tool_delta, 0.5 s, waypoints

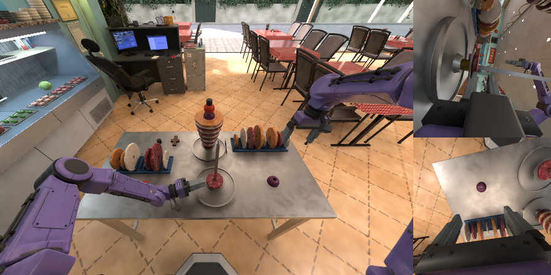R 369 400 394, 0 100 0, -100 0 0, 94. L -23 629 323, 95 0 32, -1 -100 1, 23. Base. Head 0 45. Camera 716, 0 70 71, 100 0 0

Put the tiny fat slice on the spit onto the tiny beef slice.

L530548470488534460500 B500500500
